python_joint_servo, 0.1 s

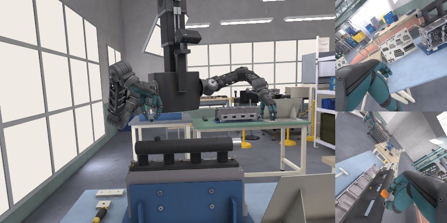R joints 54 39 -5 82 70 -101 -54, 613 -379 455, 25 -4 -97, 43 90 8, 18, tips 16 30 124, 24 63 125, 6 63 125, -10 42 56. L joints 35 108 -41 130 83 -42 26, 431 397 348, 0 -1 -100, -99 17 0, 80, tips 15 1 124, 23 -95 125, 6 -95 126, -10 -40 66. Torso joints 404. Base. Camera 1484 -656 583, -92 37 -12, 38 93 -5
right.servo_j([0.936, 0.676, -0.093, 1.437, 1.228, -1.758, -0.945])
right.gripper.move(0.018)
right.move_thumb(0.016, 0.030, 0.124)
right.move_index(0.024, 0.063, 0.125)
right.move_middle(0.006, 0.063, 0.125)
right.move_ring(-0.010, 0.042, 0.056)
left.servo_j([0.604, 1.893, -0.713, 2.267, 1.454, -0.732, 0.454])
left.gripper.move(0.080)
left.move_thumb(0.015, 0.001, 0.124)
left.move_index(0.023, -0.095, 0.125)
left.move_middle(0.006, -0.095, 0.126)
left.move_ring(-0.010, -0.040, 0.066)
torso.move(0.404)
base.move(0.000, 0.000, 0.000)

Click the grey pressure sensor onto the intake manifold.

right.servo_j([0.994, 0.633, -0.143, 1.315, 1.208, -1.724, -1.027])
right.gripper.move(0.003)
right.move_thumb(0.018, 0.059, 0.112)
right.move_index(0.022, 0.049, 0.120)
right.move_middle(0.005, 0.049, 0.119)
right.move_ring(-0.010, 0.042, 0.057)
left.servo_j([0.605, 1.893, -0.714, 2.267, 1.456, -0.731, 0.453])
left.move_middle(0.006, -0.095, 0.125)
